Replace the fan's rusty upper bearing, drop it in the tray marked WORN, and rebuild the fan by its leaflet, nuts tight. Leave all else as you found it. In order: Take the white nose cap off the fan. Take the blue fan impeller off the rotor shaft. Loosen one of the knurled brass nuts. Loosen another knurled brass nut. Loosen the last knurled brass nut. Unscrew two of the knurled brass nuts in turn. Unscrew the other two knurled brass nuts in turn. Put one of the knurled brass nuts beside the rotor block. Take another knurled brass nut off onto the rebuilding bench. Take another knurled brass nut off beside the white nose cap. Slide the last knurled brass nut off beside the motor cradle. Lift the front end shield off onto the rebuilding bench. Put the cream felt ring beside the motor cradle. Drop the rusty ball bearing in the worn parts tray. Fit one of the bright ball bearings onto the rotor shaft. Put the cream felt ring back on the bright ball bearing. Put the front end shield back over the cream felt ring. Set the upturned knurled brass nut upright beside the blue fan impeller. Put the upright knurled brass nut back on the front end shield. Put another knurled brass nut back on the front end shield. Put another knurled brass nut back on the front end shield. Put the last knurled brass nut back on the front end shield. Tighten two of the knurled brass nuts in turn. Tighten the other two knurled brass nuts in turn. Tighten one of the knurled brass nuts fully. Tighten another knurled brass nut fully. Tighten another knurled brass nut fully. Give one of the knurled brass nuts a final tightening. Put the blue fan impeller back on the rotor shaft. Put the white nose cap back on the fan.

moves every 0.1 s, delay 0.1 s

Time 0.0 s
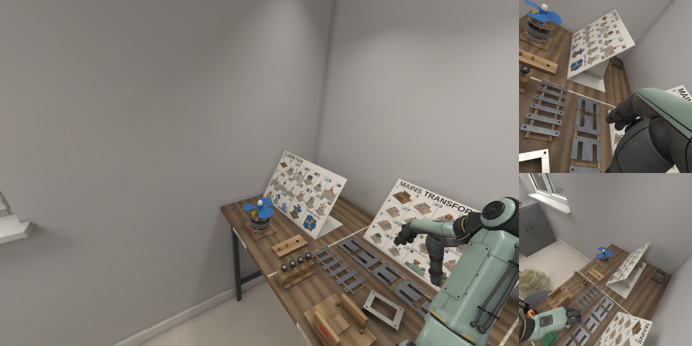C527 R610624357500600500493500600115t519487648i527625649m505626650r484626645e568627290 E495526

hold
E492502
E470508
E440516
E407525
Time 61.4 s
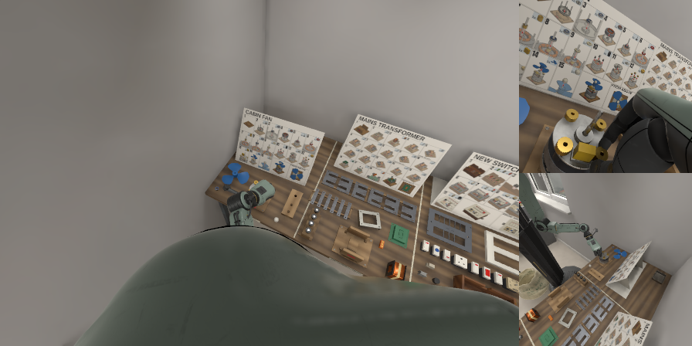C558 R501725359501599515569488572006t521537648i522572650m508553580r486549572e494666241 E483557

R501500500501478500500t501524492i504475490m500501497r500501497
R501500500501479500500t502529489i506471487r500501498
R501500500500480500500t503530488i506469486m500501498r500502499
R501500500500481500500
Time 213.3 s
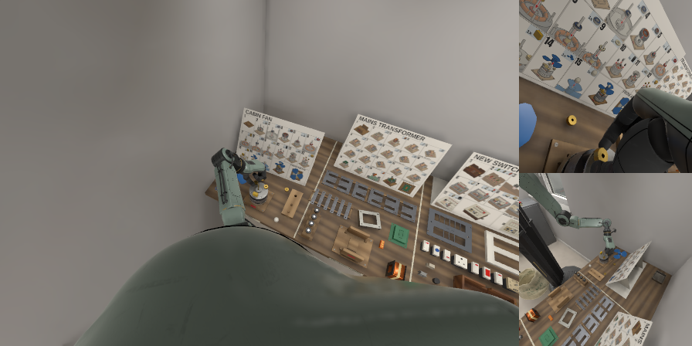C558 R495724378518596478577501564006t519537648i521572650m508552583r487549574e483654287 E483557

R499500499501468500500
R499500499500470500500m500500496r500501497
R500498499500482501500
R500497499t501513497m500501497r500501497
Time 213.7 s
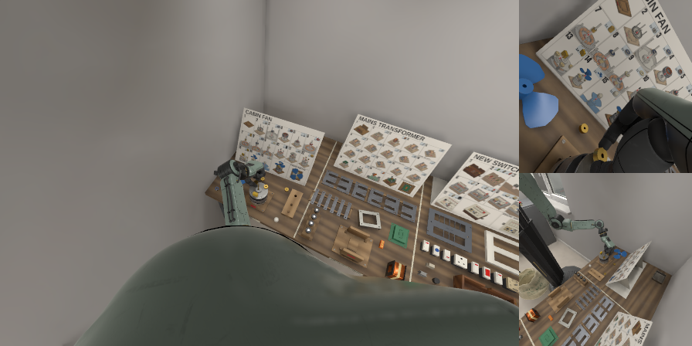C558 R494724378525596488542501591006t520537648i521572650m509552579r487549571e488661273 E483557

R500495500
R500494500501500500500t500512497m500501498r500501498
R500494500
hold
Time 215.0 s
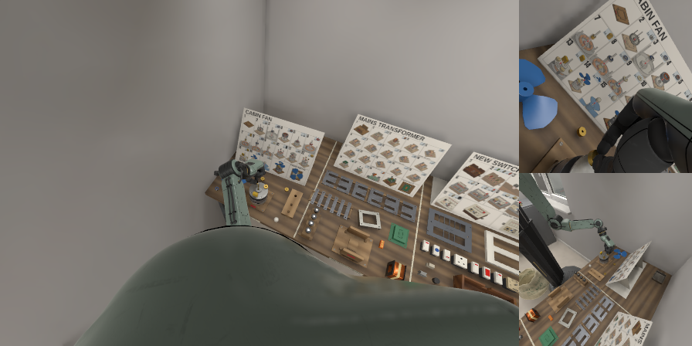C558 R495721378525596489541500591000t520543647i522566648m509552580r487549572e488661271 E483557

R500500501500525500500t500494501i499508501r500499505
R501499502500529500500i500502500m500500503r500499504
R501498501499530500500
R501498501499530500500m500500501
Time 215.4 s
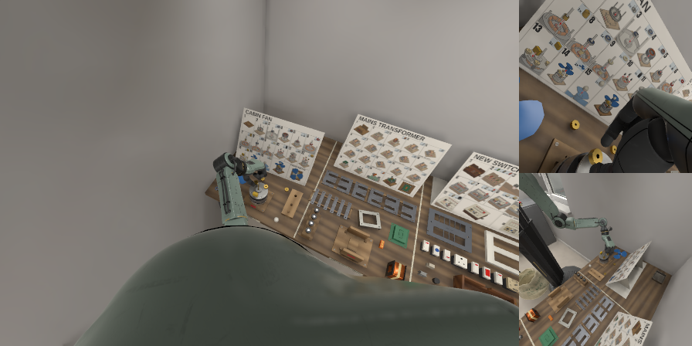C558 R495722378519596481570500571015t519533649i520581650m508553589r487548579e485657281 E483557

R501499501499530499500
R502499500499527499500
R501498500500521500500
R501498500500514500500
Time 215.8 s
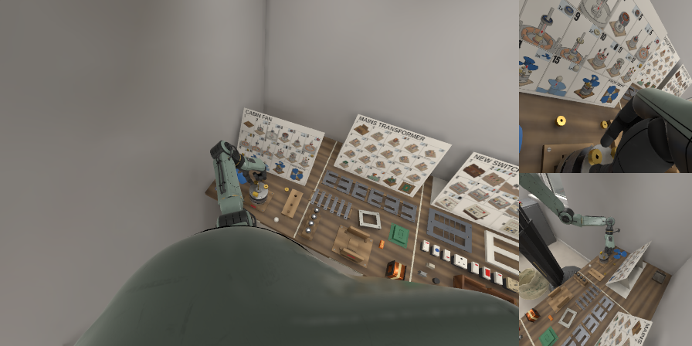C558 R495721378509596474594500534015t519532649i521580650m508552589r487548580e481649296 E483557

R500499500499507500500
hold
hold
R501506500
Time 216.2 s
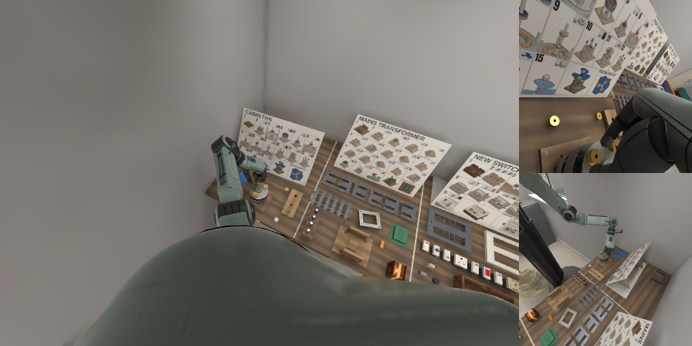C558 R495721378506596473598500521015t519532649i521580650m508552589r487548580e481645301 E483557

R501511500t500503500i500499500
R500509500t500506500i500496500
hold
R500500500501501500500t500501500i500496500
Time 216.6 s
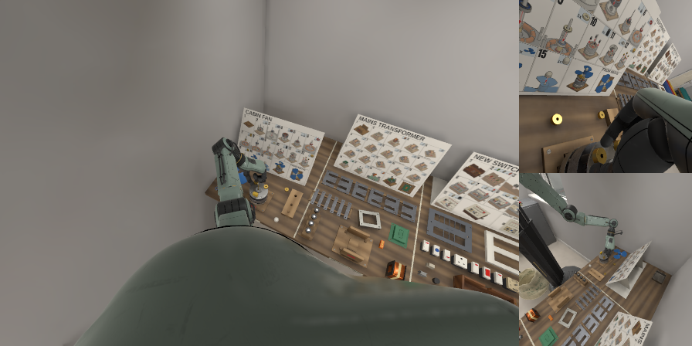C558 R495724378506596473598500521012t519535649i521579650m508552589r487548580e480645302 E483557

Ri500496500
R501500499500500500500i500496500
Ri500496500
R500500500t500503499i500499500
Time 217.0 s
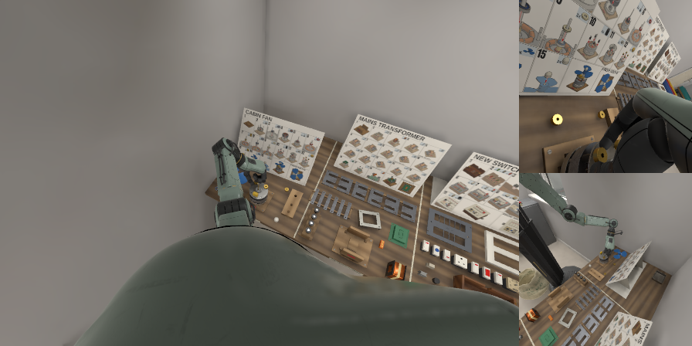C558 R495724378506596473598500521009t519535649i521574650m508552590r487548580e481645302 E483557

Rt501508498i501496498m500500499r500500499
Rt501512497i501492497m500500496r500500496
R500500500500498500500
R500500501500487500500m500500496r500500496
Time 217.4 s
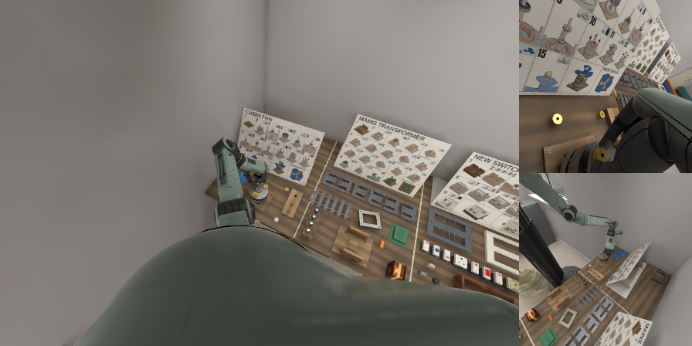C558 R495724378506596473598500521007t519537649i521573650m508553588r487548579e481645302 E483557

R499500501500475500500i501492498m500500496r500500497
R498500499500469500500i501491498m500500496r500500497
R499500499501468500500t502512497i502490497m500500496r500500497
R499500499501469500500t502513497i502489497m500500496r500501497
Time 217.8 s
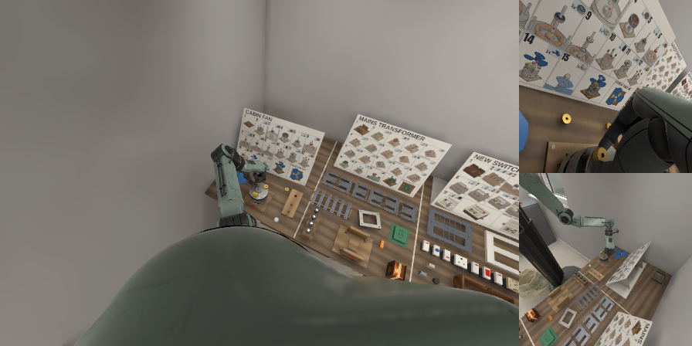C558 R495724378514596476586500550007t519537649i521573650m508553583r487548574e482652291 E483557

R499500499500469500500t501513497r500501497
R499500499500469500500m500500497r500501497
R499500499501471501500t500509497i501491497
R500500500501482501500t500503499i500497499m500500501r500500501
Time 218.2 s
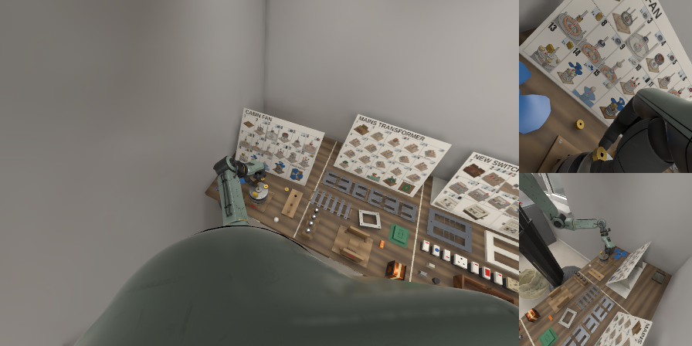C558 R495724378524596484553500585007t520537649i521573650m508553579r487549570e487660275 E483557

R500500500t500499500i500501500
hold
R500500500500500500500t500499500i500501500
R500500500i500501500
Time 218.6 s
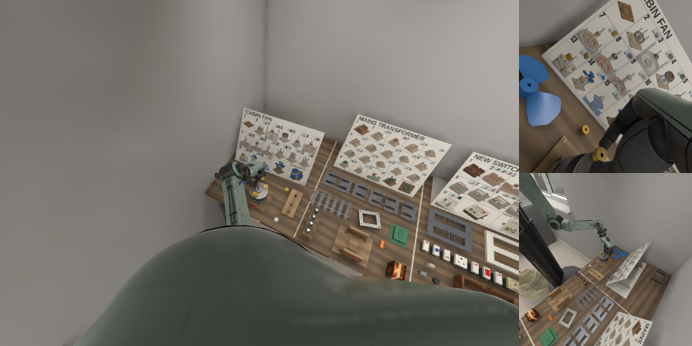C558 R495724378525596489539500592009t520535649i521575650m508553580r487549571e488662270 E483557

Rt500497500i499503500
Rt500496500
Rt500497500i499503500r500499501
Rt500499500i500502500m500500503r500499504
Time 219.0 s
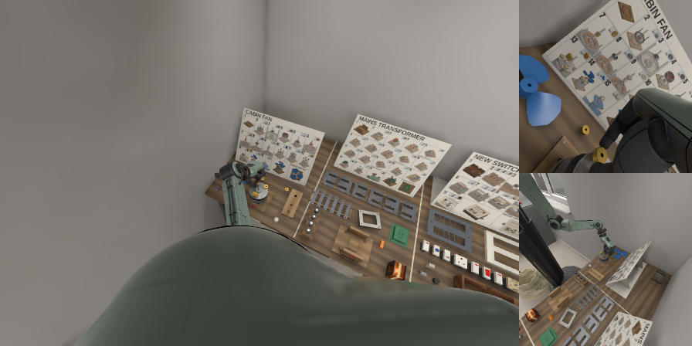C558 R495724378525596489539500592013t519533649i521577650m508553580r487549571e488662270 E483557

R500500500500502500500
R501500500500513500500t500501500i500501500m500501504r500500504
R501500501500525500500m500500503r500500504
R500500502500531500500
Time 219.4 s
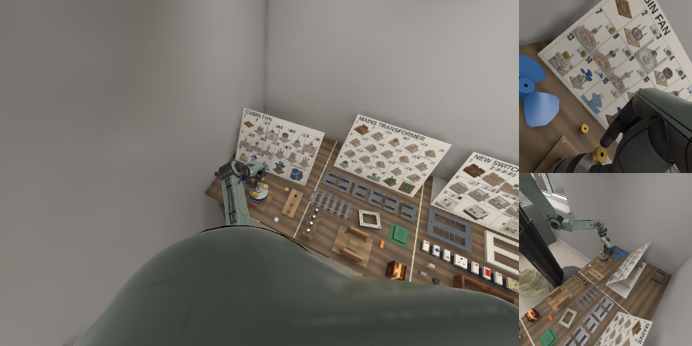C558 R495724378524596487547500589015t519532649i521579650m508553583r487548575e488661273 E483557

R501500502500532500500m500500503r500500503
R501500501499532500500
R501499500499531500500m500500503
R501499500499531499500r500500501
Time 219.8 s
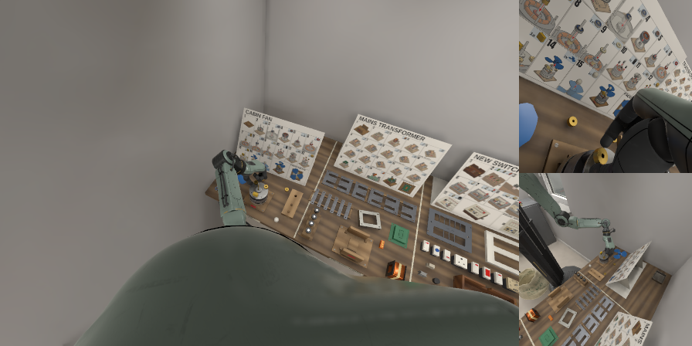C558 R495724378515596478582500557015t520533649i521579650m508553586r487548579e483654287 E483557

R501500500499529499500t500502500i500498500m500499503
R501499501499518500500t500506500i500495500
hold
R500499499500501500500t500505500i501495500
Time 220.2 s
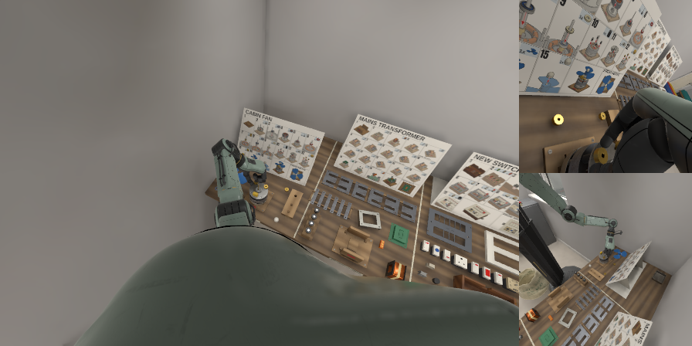C558 R495724378506596473598500522012t520534649i521578650m508552589r487548580e481645301 E483557

Rt500500499i501495500
Rt500502499i500499499
Rt500507498i500495498m500500499r500500499
Rt501513497i501491497m500500496r500500496
